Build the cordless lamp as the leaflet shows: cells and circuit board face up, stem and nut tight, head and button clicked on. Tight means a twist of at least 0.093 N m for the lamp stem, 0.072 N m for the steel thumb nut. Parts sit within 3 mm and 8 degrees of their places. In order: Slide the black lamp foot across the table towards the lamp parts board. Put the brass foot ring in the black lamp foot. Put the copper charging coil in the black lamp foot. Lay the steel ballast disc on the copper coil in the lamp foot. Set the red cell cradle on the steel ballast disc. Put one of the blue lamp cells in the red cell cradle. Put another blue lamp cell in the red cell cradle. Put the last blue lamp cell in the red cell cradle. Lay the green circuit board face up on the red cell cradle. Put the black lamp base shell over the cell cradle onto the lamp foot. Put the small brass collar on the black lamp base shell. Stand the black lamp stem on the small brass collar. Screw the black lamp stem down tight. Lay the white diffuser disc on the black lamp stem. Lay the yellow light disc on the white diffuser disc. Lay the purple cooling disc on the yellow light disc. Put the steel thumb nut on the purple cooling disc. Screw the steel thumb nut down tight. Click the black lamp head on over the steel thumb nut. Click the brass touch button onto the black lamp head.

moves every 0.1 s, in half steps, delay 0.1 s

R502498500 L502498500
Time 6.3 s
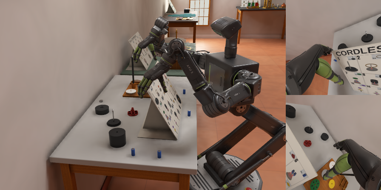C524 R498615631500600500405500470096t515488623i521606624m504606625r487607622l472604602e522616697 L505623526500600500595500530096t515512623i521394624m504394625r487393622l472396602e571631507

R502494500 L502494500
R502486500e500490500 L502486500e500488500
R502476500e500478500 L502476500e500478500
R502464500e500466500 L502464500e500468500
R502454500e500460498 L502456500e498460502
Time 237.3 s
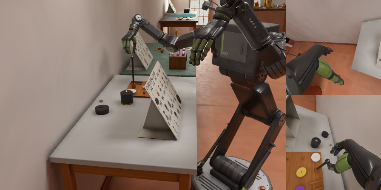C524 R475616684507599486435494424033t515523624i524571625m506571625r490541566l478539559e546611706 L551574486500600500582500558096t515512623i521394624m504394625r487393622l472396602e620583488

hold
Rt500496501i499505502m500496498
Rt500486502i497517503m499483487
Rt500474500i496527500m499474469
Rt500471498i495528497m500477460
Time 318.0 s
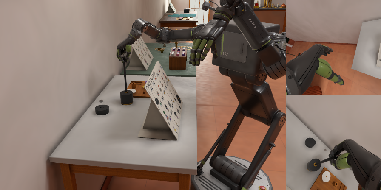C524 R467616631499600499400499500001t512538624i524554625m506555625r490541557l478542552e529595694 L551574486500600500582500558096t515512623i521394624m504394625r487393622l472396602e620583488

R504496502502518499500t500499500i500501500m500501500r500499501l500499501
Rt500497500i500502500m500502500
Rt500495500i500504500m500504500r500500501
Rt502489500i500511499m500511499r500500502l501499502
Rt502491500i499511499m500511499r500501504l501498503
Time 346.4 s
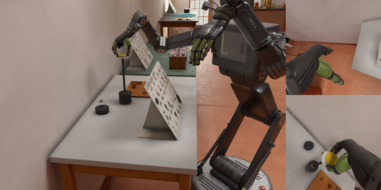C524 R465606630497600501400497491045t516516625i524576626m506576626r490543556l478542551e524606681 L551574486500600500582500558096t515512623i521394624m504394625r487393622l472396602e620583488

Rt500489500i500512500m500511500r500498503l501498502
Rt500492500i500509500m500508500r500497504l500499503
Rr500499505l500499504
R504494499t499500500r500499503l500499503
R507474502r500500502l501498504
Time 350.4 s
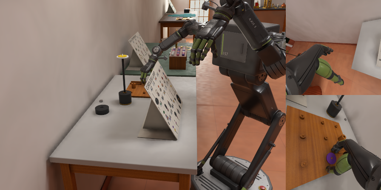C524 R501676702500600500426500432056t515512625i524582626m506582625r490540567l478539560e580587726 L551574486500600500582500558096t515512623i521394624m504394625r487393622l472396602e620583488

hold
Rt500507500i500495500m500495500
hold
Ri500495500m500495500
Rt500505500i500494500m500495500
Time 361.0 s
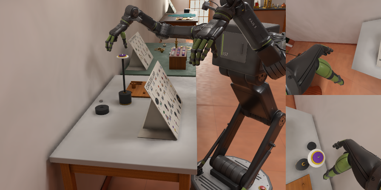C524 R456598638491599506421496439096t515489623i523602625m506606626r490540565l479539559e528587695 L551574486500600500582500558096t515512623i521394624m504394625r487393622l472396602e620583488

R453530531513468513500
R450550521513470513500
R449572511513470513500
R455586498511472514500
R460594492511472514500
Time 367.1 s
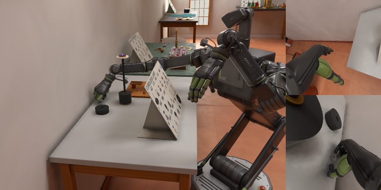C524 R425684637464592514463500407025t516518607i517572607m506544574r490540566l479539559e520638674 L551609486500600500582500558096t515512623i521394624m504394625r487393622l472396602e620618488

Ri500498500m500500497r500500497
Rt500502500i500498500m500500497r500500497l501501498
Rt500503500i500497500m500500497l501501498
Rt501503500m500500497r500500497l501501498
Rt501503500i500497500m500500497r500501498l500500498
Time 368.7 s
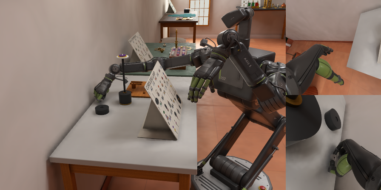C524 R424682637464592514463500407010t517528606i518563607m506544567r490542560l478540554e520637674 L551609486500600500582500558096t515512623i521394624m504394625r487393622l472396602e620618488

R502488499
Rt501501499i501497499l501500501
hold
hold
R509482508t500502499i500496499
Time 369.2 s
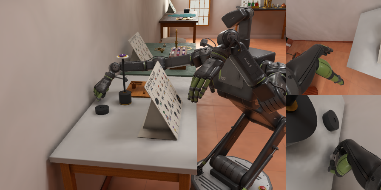C524 R424680637464592514463500407010t518529607i518563608m506544568r490542560l479540555e520637674 L551609486500600500582500558096t515512623i521394624m504394625r487393622l472396602e620618488

R515460519i500496498r500500499l500500499
R522444526m500500499
R520438525
R522430521500496500500r500500499
R524418517500492500500
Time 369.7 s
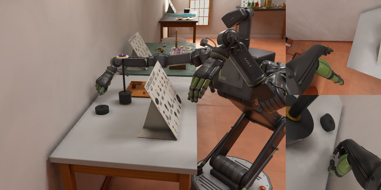C524 R428671642463592514463500407009t518529607i518562607m506544567r490542560l478540554e522634681 L551609486500600500582500558096t515512623i521394624m504394625r487393622l472396602e620618488

R526404513500490500500
R529394510500490500500m500500499l500500499
R530390509500490500500e497460505
R532390507500488500500t500503498e493460498
R532390505499488498500m500500499r500501499e491456492
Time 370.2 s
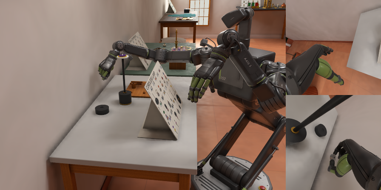C524 R434646645462592511471499404009t518529607i518562607m506544566r490542559l478540553e523625686 L551609486500600500582500558096t515512623i521394624m504394625r487393622l472396602e620618488

R532392497499488498500t499502498
R531394493502486499500i501495498
R534398488502486499500r500500499l500501499
R537400485500486500500t500502498
R537400482500486500500m500501499
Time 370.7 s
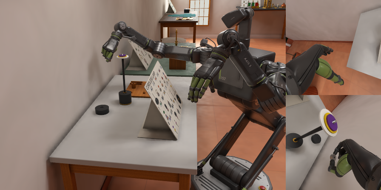C524 R442618644462592506483499401009t517530607i518563607m506544565r490542558l478541553e520614681 L551609486500600500582500558096t515512623i521394624m504394625r487393622l472396602e620618488

R545414473500484500500
R557436459500484500500t500503498r500501499
R563468454500484500500m500500499l501500499
R563496454500486500500i501494498
R551516464t500504498r500500499
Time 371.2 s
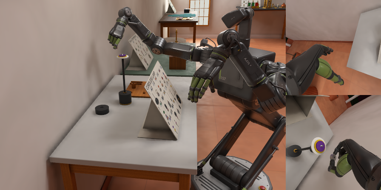C524 R455599636461592500498499400009t518530606i518563607m506545564r490543557l478541552e519606677 L551609486500600500582500558096t515512623i521394624m504394625r487393622l472396602e620618488

R538520477i501493497
R522512489t500505497m500500499
R510502497500498500500i501492497
hold
hold
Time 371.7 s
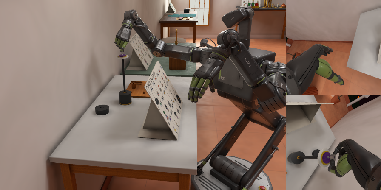C524 R463603630461592499501500400009t518530607i518563608m506545563r490543556l479541551e520612680 L551609486500600500582500558096t515512623i521394624m504394625r487393622l472396602e620618488

Re504492507
Re507488512
Re511480520
R503498500e514482520
Re512478518
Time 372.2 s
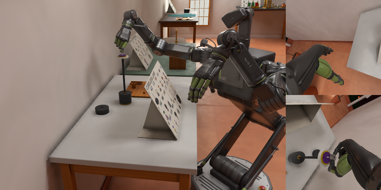C524 R463603630461592499502500400009t518530607i518563608m506545563r490543556l479541551e522609683 L551609486500600500582500558096t515512623i521394624m504394625r487393622l472396602e620618488

Re513480515
Re511480514
Re510482512
Re509480511
Re512480511
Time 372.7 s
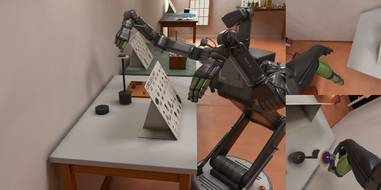C524 R462603630461592499502500400009t518530607i518563608m506545563r490543556l479541551e525604687 L551609486500600500582500558096t515512623i521394624m504394625r487393622l472396602e620618488

Re510480510
hold
hold
hold
hold
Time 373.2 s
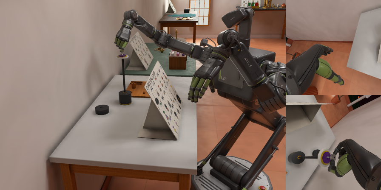C524 R462603630461592499502500400009t518530607i518563608m506545563r490543556l479541551e527600689 L551609486500600500582500558096t515512623i521394624m504394625r487393622l472396602e620618488

R506506501
R508512501e507504512
R507510499
hold
hold
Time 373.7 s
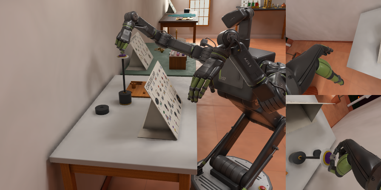C524 R463605630461592499502500400009t518530607i518563608m506545563r490543556l479541551e528601691 L551609486500600500582500558096t515512623i521394624m504394625r487393622l472396602e620618488

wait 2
R501498502
R503500500
R503502500
R504504499
R504504499
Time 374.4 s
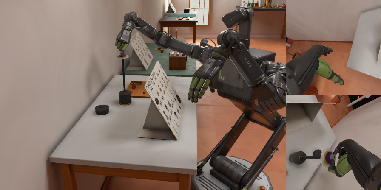C524 R463606630461592499502500400009t518530607i518563608m506545563r490543556l479541551e528601691 L551609486500600500582500558096t515512623i521394624m504394625r487393622l472396602e620618488

hold
R502498499
hold
hold
Rt499508496i502490495m500500501
R503498497t501516492i504483490m500500502r500500501l500500501
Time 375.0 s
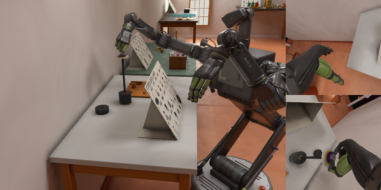C524 R463607630461592499502500400009t518530607i518562608m506545563r490543556l479541551e528602692 L551609486500600500582500558096t515512623i521394624m504394625r487393622l472396602e620618488

Rt502524486i505477483m500500501
R504500499500504500500r499500500
R503500500500518500500t503525485i506475483m500500499l500500499
R503500500500534500500
R503500500500552500500
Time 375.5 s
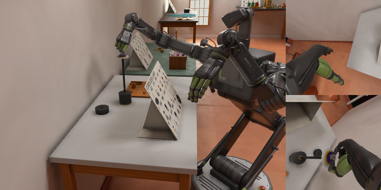C524 R463607630461592502493500400009t517530607i518562608m506545563r490543557l478541551e529602693 L551609486500600500582500558096t515512623i521394624m504394625r487393622l472396602e620618488

R503500500500566500500
R503500500500572500500
R503500500500572500500
R503500500500574500500e493478482
R503500500500574500500
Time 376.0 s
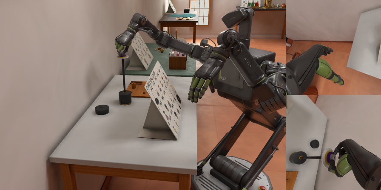C524 R463607631468592522443500418009t517530607i518562608m506545563r489543557l478541551e529601692 L551609486500600500582500558096t515512623i521394624m504394625r487393622l472396602e620618488

R503500500500572500500
R503500500500570500500
R503500500501562502500
R503500500501548502500t502520489i504480488
R504498502500528500500t500507497i501492497e495484478
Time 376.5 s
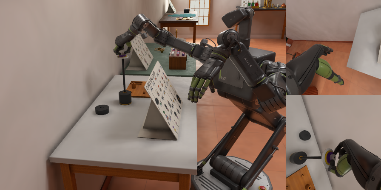C524 R464607632487592536405499468009t517530607i518562608m506545563r489543557l478541551e525595683 L551609486500600500582500558096t515512623i521394624m504394625r487393622l472396602e620618488

R504496502t500499500i500501500
R503494503496488498500t500496500i499503500
R501494502489466496500t500494501i500505500
R503496503484446493500t500490501i499509499m500499505r500500502l500500503
R501498502480434491500t500495499m500498507r500498506l500499503
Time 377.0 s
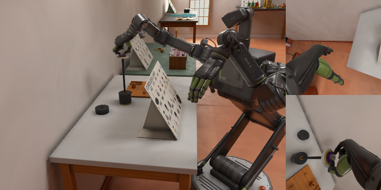C524 R464606632489594533405500469014t517526608i517565608m506545563r489543557l478541551e525594683 L551609486500600500582500558096t515512623i521394624m504394625r487393622l472396602e620618488

R500498500479428486500t500499498i499504499m500498507l501498506
R500498500482428484500m500500506r500499502l501499504
R500498500483428483500i500499500m500501504r500500502
R502498499485428481500m500501503r500500502l500500502e490496482
R502498499488428479500
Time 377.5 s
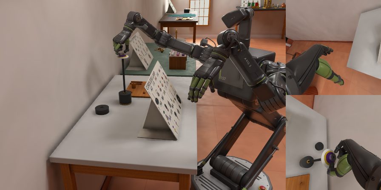C524 R464607631489599509443501418021t517522606i517572607m506543573r490541562l478540557e527600689 L551609486500600500582500558096t515512623i521394624m504394625r487393622l472396602e620618488

R502496499492430481500r500500502l500500502
R502500496497438487500r500500502
R505500496499452496500l501500501
R504500499500474500500
hold
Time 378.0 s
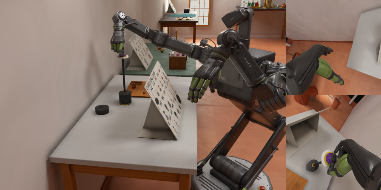C524 R464607630501600499500499400020t517523606i517572607m506544574r490541565l478540559e521596674 L551609486500600500582500558096t515512623i521394624m504394625r487393622l472396602e620618488

hold
hold
Rt501505500i501495500
hold
Ri500495500
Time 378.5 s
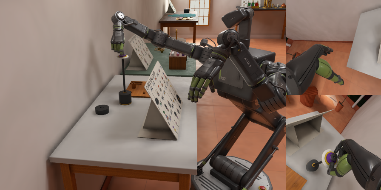C524 R464607630501600499501499400019t517523606i517571607m506544574r490541566l479540559e521596674 L551609486500600500582500558096t515512623i521394624m504394625r487393622l472396602e620618488

Rt500502500i500495500
hold
Rt500502500
Rt500503500
Rt500499500
Rt501507497i502491496m500500499r500500499l500500499
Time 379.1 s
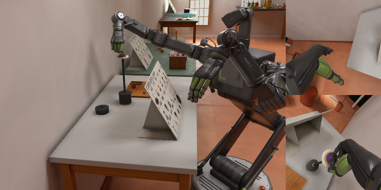C524 R464607630501600499501499400010t517529607i518564608m506543574r490541566l479540559e521596674 L551609486500600500582500558096t515512623i521394624m504394625r487393622l472396602e620618488

Rt502516492i504483490m500500497r500500497l500500497
R504498499500504500500t502520490i504481488
R504500502501524502500t501517492i501483490m500500497r500500497
R503504503501548502500i499483491m500500497r500500497l501501498
R504504505500574500500t500514493i500485492m500500497l501501498e529518570
R505506503500592500500t500512494i501486493m500500497r500501497l501501498
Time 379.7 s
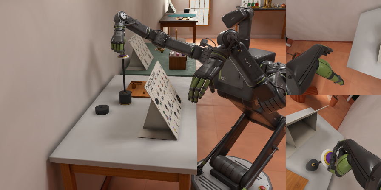C524 R464607630500600500484500401008t519530606i520563608m506544570r490541562l479540556e522598680 L551609486500600500582500558096t515512623i521394624m504394625r487393622l472396602e620618488

R505506503500598500500t500510496i502488495m500500497l500500498
R504506502500600500500t500508496i502489495m500500497r500501497l500500498
R503506500502600499500t500507497i501491496m500500497l500500498
R504506499502600499500t500506497m500500497r500501497l500501498
R506506501500600500500i501492497m500501498e493482482
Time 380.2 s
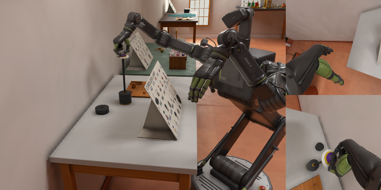C524 R464607631500600500414500449008t518530606i518563608m506544565r490542558l478541553e528600691 L551609486500600500582500558096t515512623i521394624m504394625r487393622l472396602e619618488

R506506501500598500500r500501499l500501499
R504504499502584499500i501491496
R504504499502566499500t500505498i501493497e488476463
R504500499502540499500t500502499i500497499
R503498500502510499500t500499500i500501500
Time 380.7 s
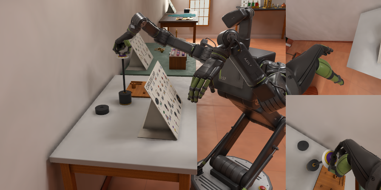C524 R465608631499600499403500525009t518530606i518563607m506545563r490543556l478542551e525594683 L551609486500600500582500558096t515512623i521394624m504394625r487393622l472396602e619618488

R502496499502462499500t500496501i500503500
R502496499500420500500t499494501i499505500
R501496502500402500500t499492501i499508500m500499505r500498503l500499501
R501498502498398501500t499495500i499505500m500498507r500497504l501497503
R500500500498396501500m500498507r500498506l501498506e509516521
